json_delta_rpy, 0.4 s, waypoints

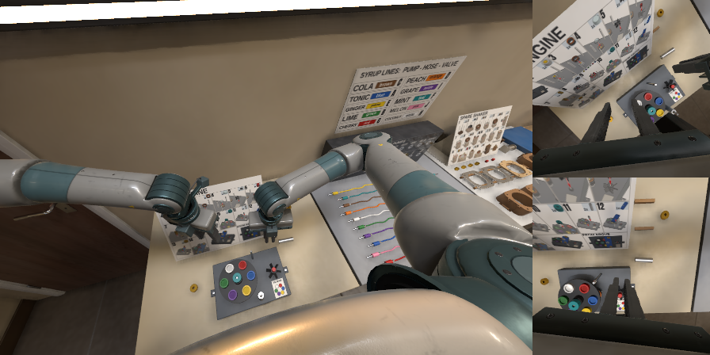R 364 -108 175, 0 0 -100, -18 -98 0, 12. L 401 89 242, 2 -8 -100, -51 -86 6, 48. Base. Camera 130 -27 811, 62 -18 -76, -28 -96 0

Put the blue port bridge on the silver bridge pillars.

{"right": {"position": {"x": 6.3, "y": -11.9, "z": -20.2}, "rotation": {"roll": -4.4, "pitch": -1.1, "yaw": -14.8}, "grip": 0.14}, "left": {"position": {"x": 0.0, "y": 3.9, "z": -0.5}, "rotation": {"roll": -0.2, "pitch": 0.1, "yaw": 0.0}}, "base": {"forward": 0.0, "left": 0.4, "turn_left": 0.0}}
